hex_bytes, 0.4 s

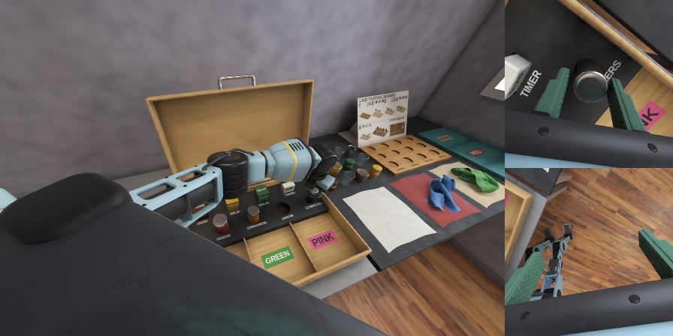R 562 208 84, 0 100 0, 90 0 -43, 110. L 250 544 441, 15 98 13, 66 0 -75, 45. Base. Head 26 43. Camera 1446, 0 68 73, 100 0 0

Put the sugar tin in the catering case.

8008008008008008000006AB6E043B80480B7FF808800800800800800
